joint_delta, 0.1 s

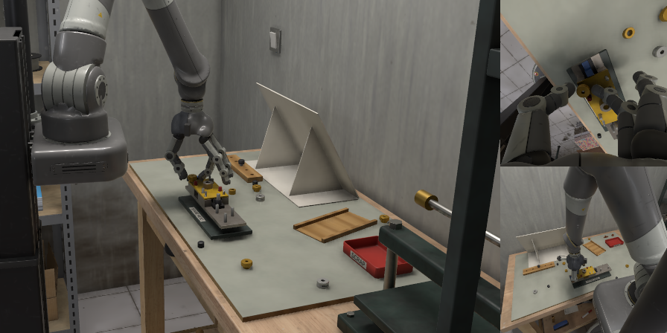R joints -64 25 -31 136 24 28 22, 359 210 105, 1 0 -100, 92 -39 1, 29, tips 0 -28 176, 30 95 176, 0 25 178, -30 98 175. Torso joints 883. Base. Camera 54 -1498 707, 25 91 -32, 97 -25 3

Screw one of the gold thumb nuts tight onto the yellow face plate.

R540489543503461488389502t500500500i500519489m500500500r500519488
